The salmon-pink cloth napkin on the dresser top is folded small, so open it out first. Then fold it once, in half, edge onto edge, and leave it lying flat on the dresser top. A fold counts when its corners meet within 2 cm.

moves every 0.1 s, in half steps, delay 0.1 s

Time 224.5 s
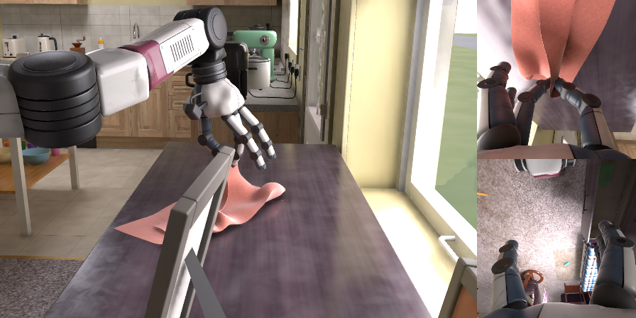C516 R311538296500600500600500496126t500425645i523574647m500574647r477574647e250463344 L493564474520598508413514547000t500505644i523422645m500492650r477423645e443526402

hold
hold
hold
hold
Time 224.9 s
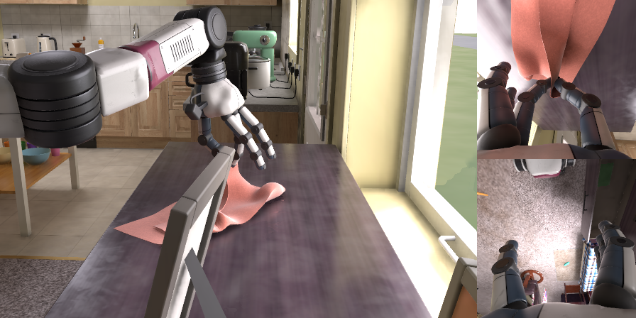C516 R311538296500600500600500496126t500425645i523574647m500574647r477574647e250463344 L493564474520598508413514547000t500505644i523422645m500492650r477423645e443526402

hold
hold
hold
hold
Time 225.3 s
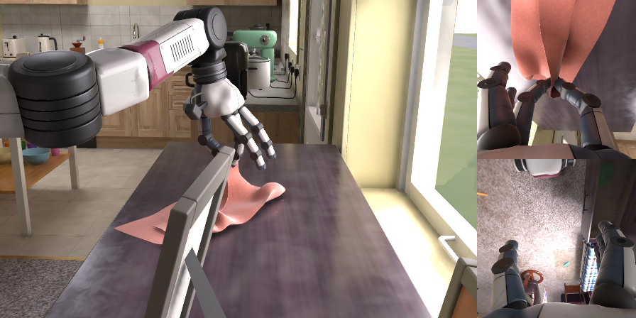C516 R311538296500600500600500496126t500425645i523574647m500574647r477574647e250463344 L493564474520598508413514547000t500505644i523422645m500492650r477423645e443526402

hold
hold
hold
hold
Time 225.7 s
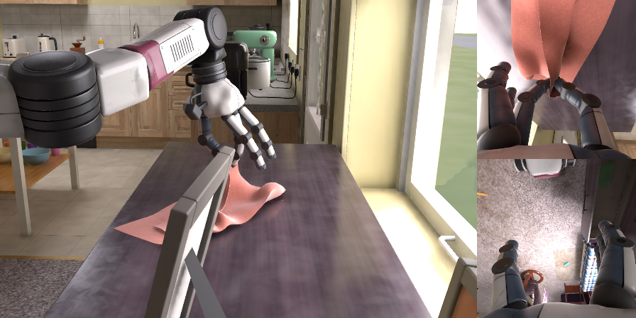C516 R311538296500600500600500496126t500425645i523574647m500574647r477574647e250463344 L493564474520598508413514547000t500505644i523422645m500492650r477423645e443526402

hold
hold
hold
hold
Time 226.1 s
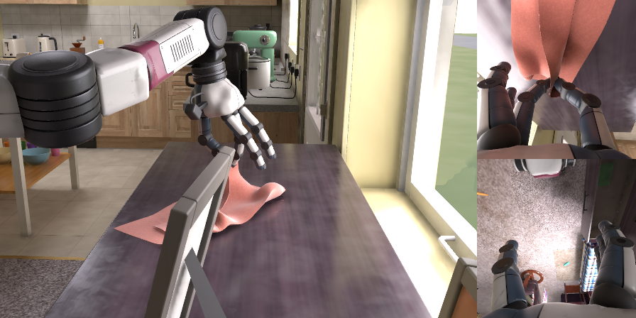C516 R311538296500600500600500496126t500425645i523574647m500574647r477574647e250463344 L493564474520598508413514547000t500505644i523422645m500492650r477423645e443526402

hold
hold
hold
hold
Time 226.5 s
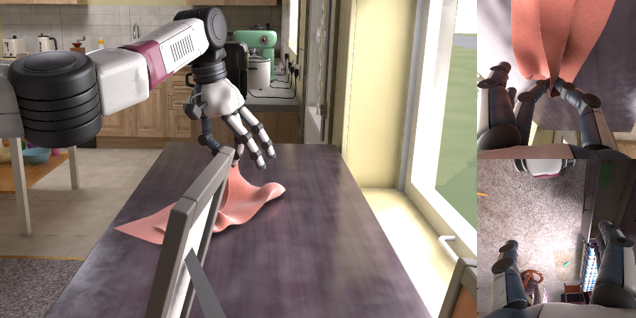C516 R311538296500600500600500496126t500425645i523574647m500574647r477574647e250463344 L493564474520598508413514547000t500505644i523422645m500492650r477423645e443526402

hold
hold
hold
hold
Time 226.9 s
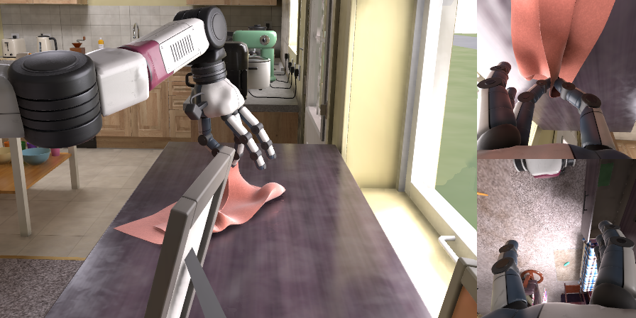C516 R311538296500600500600500496126t500425645i523574647m500574647r477574647e250463344 L493564474520598508413514547000t500505644i523422645m500492650r477423645e443526402

hold
hold
hold
hold
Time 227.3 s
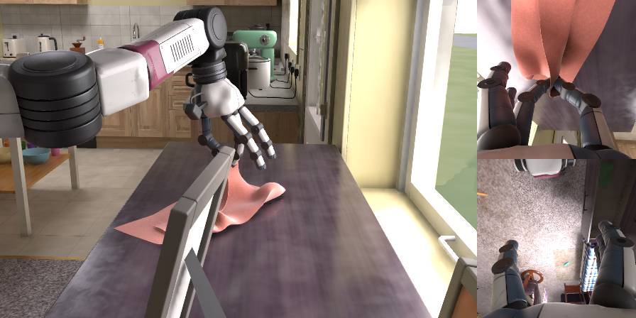C516 R311538296500600500600500496126t500425645i523574647m500574647r477574647e250463344 L493564474520598508413514547000t500505644i523422645m500492650r477423645e443526402

hold
hold
hold
hold
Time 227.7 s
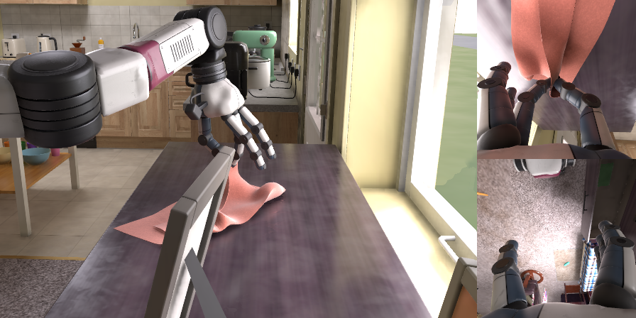C516 R311538296500600500600500496126t500425645i523574647m500574647r477574647e250463344 L493564474520598508413514547000t500505644i523422645m500492650r477423645e443526402

hold
hold
hold
hold
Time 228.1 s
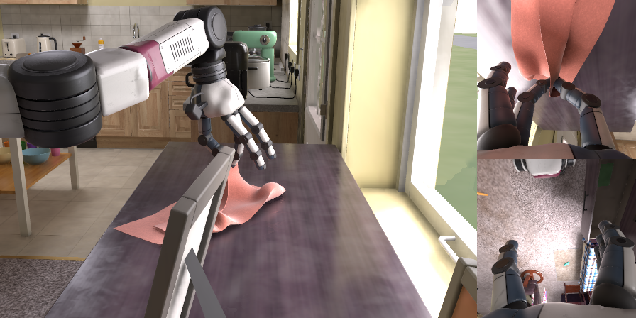C516 R311538296500600500600500496126t500425645i523574647m500574647r477574647e250463344 L493564474520598508413514547000t500505644i523422645m500492650r477423645e443526402

hold
hold
hold
hold
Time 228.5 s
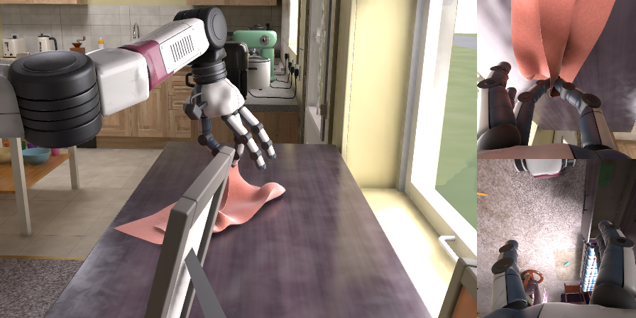C516 R311538296500600500600500496126t500425645i523574647m500574647r477574647e250463344 L493564474520598508413514547000t500505644i523422645m500492650r477423645e443526402

hold
hold
hold
hold
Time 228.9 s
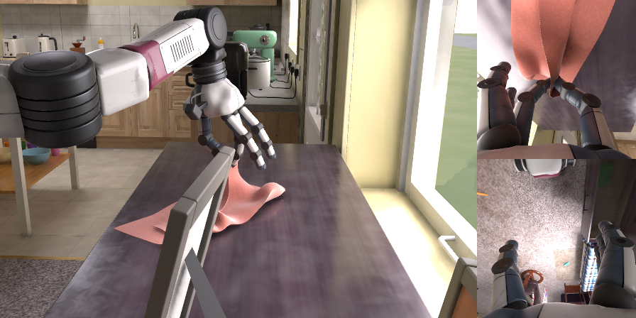C516 R311538296500600500600500496126t500425645i523574647m500574647r477574647e250463344 L493564474520598508413514547000t500505644i523422645m500492650r477423645e443526402

hold
hold
hold
hold
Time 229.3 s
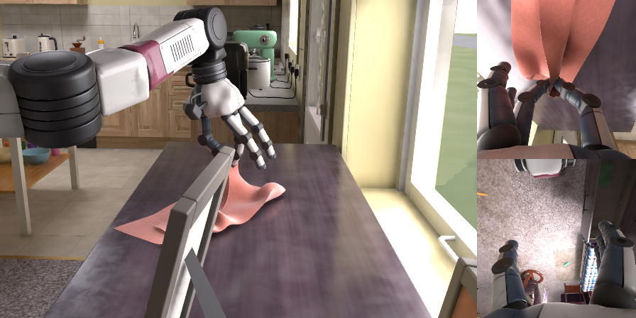C516 R311538296500600500600500496126t500425645i523574647m500574647r477574647e250463344 L493564474520598508413514547000t500505644i523422645m500492650r477423645e443526402

hold
hold
hold
hold
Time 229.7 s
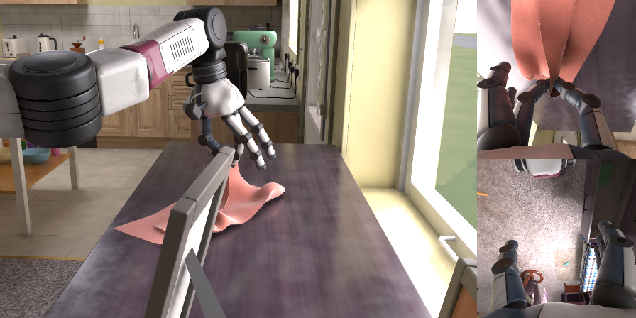C516 R311538296500600500600500496126t500425645i523574647m500574647r477574647e250463344 L493564474520598508413514547000t500505644i523422645m500492650r477423645e443526402

hold
hold
hold
hold
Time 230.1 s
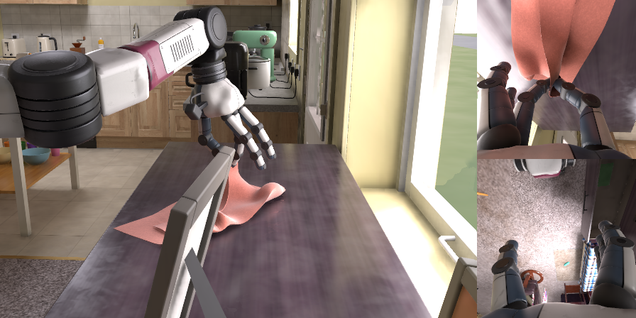C516 R311538296500600500600500496126t500425645i523574647m500574647r477574647e250463344 L493564474520598508413514547000t500505644i523422645m500492650r477423645e443526402

hold
hold
hold
hold
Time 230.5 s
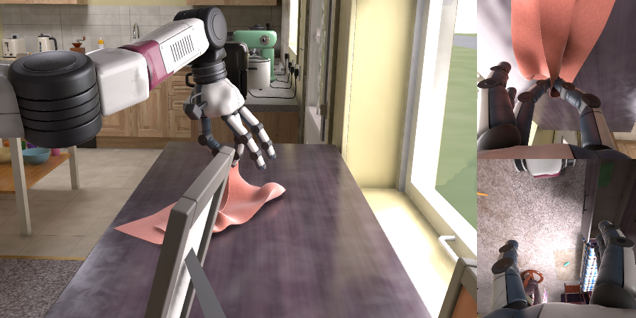C516 R311538296500600500600500496126t500425645i523574647m500574647r477574647e250463344 L493564474520598508413514547000t500505643i523422645m500492650r477423645e443526402

hold
hold
hold
hold
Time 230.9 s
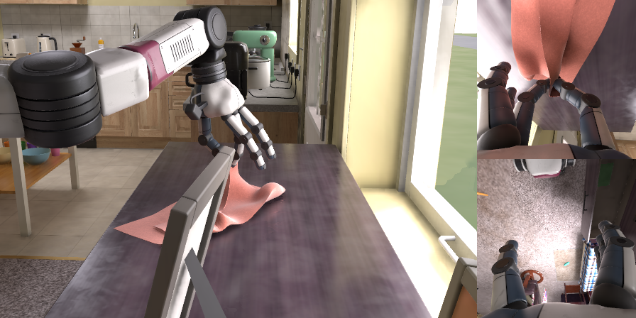C516 R311538296500600500600500496126t500425645i523574647m500574647r477574647e250463344 L493564474520598508413514547000t500505643i523422645m500492650r477423645e443526402

hold
hold
hold
hold
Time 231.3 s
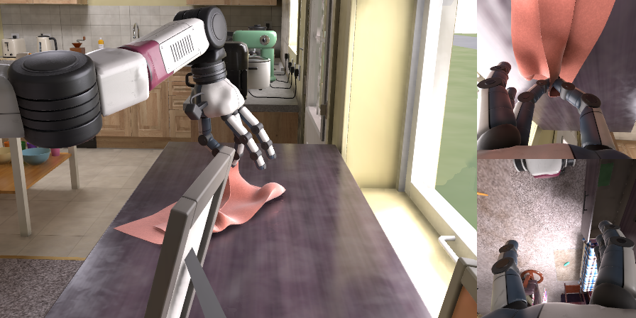C516 R311538296500600500600500496126t500425645i523574647m500574647r477574647e250463344 L493564474520598508413514547000t500505643i523422645m500492650r477423645e443526402

hold
hold
hold
hold
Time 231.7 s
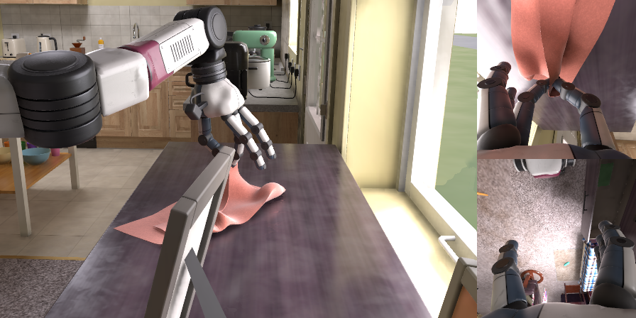C516 R311538296500600500600500496126t500425645i523574647m500574647r477574647e250463344 L493564474520598508413514547000t500505643i523422645m500492650r477423645e443526402

hold
hold
hold
hold
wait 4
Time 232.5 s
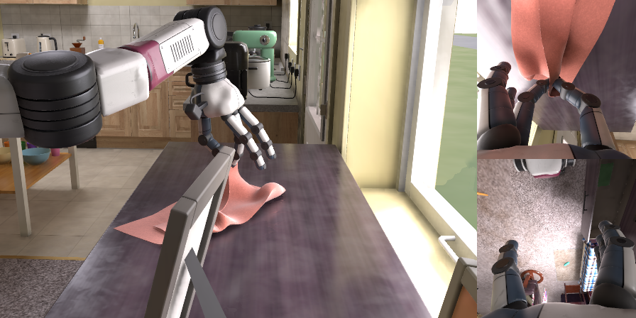C516 R311538296500600500600500496126t500425645i523574647m500574647r477574647e250463344 L493564474520598508413514547000t500505643i523422645m500492650r477423645e443526402

hold
hold
hold
hold
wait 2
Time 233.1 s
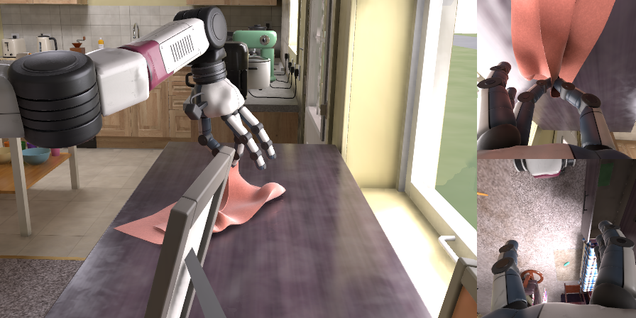C516 R311538296500600500600500496126t500425645i523574647m500574647r477574647e250463344 L493564474520598508413514547000t500505643i523422645m500492650r477423645e443526402

hold
hold
hold
hold
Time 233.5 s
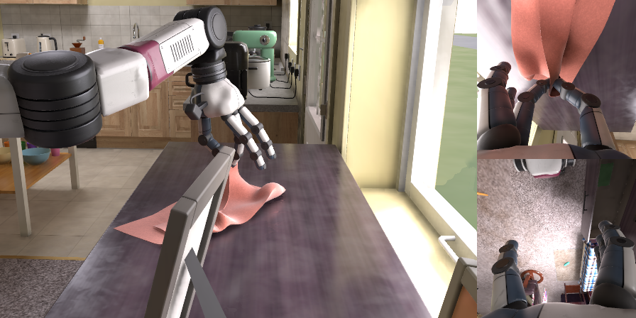C516 R311538296500600500600500496126t500425645i523574647m500574647r477574647e250463344 L493564474520598508413514547000t500505643i523422645m500492650r477423645e443526402

hold
hold
hold
hold
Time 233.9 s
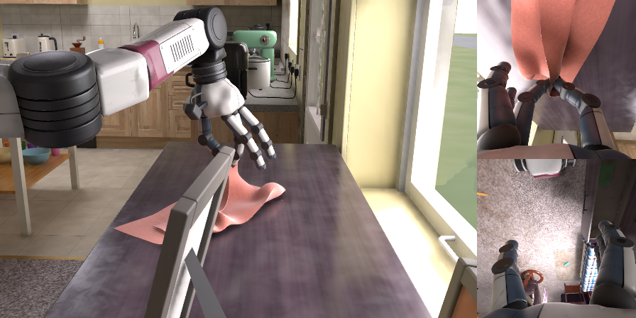C516 R311538296500600500600500496126t500425645i523574647m500574647r477574647e250463344 L493564474520598508413514547000t500505644i523422645m500492650r477423645e443526402

hold
hold
hold
hold
